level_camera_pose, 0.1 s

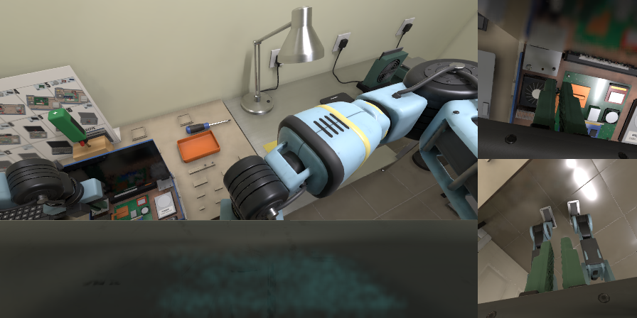R 22 445 120, 0 100 1, 100 0 0, 11. L -406 526 208, -7 98 16, 91 0 42, 7. Base. Head 0 54. Camera 1417, 0 81 58, 100 0 0
R506611280500600501600500500011 L398631302493598516591500542007 B500500500 E500500

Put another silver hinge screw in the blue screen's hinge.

L393635301493598516591500542000
